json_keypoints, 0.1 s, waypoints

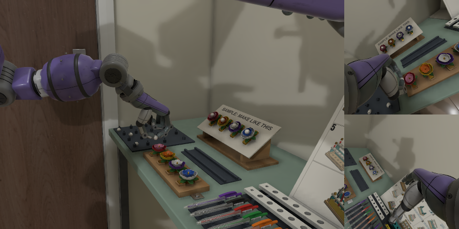R 493 -163 372, 0 0 -100, 95 30 0, 96, tips 15 -12 123, 21 106 124, 4 106 125, -13 107 122. L 461 230 47, 0 0 -100, -100 9 0, 1, tips 18 -34 106, 18 -57 108, 7 -44 68, -10 -42 60. Base. Camera 83 -458 339, 51 82 -27, 85 -53 1
{"right": {"points": [493.3, -162.7, 491.8, 438.0, -180.6, 371.9, 548.6, -145.5, 371.8], "thumb": [15.0, -12.0, 123.1], "index": [21.1, 105.7, 124.2], "middle": [4.0, 106.2, 125.3], "ring": [-12.5, 106.7, 121.6]}, "left": {"points": [461.4, 230.3, 167.4, 450.6, 231.1, 47.4, 471.8, 229.2, 47.3], "thumb": [17.8, -34.0, 106.2], "index": [18.4, -56.7, 108.3], "middle": [6.7, -43.8, 67.5], "ring": [-10.1, -41.9, 59.9]}, "base": [0.0, 0.0, 0.000]}

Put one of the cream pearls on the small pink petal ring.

{"right": {"points": [492.4, -163.7, 492.0, 437.1, -181.7, 372.1, 547.5, -146.2, 371.9], "thumb": [14.9, -11.9, 123.1]}, "left": {"points": [464.0, 213.5, 158.6, 454.2, 214.5, 38.6, 474.1, 212.2, 38.6], "thumb": [16.9, -36.0, 105.2], "index": [18.8, -53.7, 106.8], "middle": [6.7, -44.1, 67.0], "ring": [-10.0, -41.9, 60.0]}, "base": [-0.6, 0.6, 0.000]}
